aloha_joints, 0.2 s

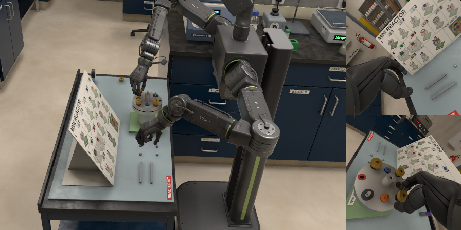R joints 119 31 -133 120 76 -23 37, 447 -37 167, -1 -2 -100, 51 86 -2, 31, tips 13 17 104, 20 61 106, 5 61 105, -8 34 55, -18 33 50. L joints 125 101 -122 132 65 -65 37, 408 371 207, 0 0 -100, -100 0 0, 33, tips 12 -17 104, 20 -62 106, 5 -62 105, -8 -34 55, -18 -33 50. Torso joints 731. Base. Camera 452 1534 1146, -8 -82 -57, -100 4 8
[2.176, 1.766, -2.137, 2.311, 1.137, -1.130, 0.639, 0.40, 0.012, -0.017, 0.104, 0.020, -0.062, 0.106, 0.005, -0.062, 0.105, -0.008, -0.034, 0.055, -0.018, -0.033, 0.050, 2.084, 0.543, -2.328, 2.089, 1.321, -0.399, 0.640, 0.39, 0.013, 0.017, 0.104, 0.020, 0.061, 0.106, 0.005, 0.061, 0.105, -0.008, 0.034, 0.055, -0.018, 0.033, 0.050, 0.731, 0.000, 0.000, 0.000]

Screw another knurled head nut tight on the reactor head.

[2.176, 1.763, -2.138, 2.311, 1.136, -1.131, 0.643, 0.40, 0.012, -0.016, 0.104, 0.020, -0.062, 0.106, 0.005, -0.062, 0.105, -0.009, -0.034, 0.055, -0.018, -0.033, 0.050, 1.872, 0.649, -2.087, 1.938, 1.922, -0.562, -0.387, 0.39, 0.012, 0.018, 0.104, 0.020, 0.061, 0.106, 0.005, 0.061, 0.105, -0.008, 0.033, 0.056, -0.017, 0.033, 0.050, 0.731, 0.000, 0.000, 0.000]
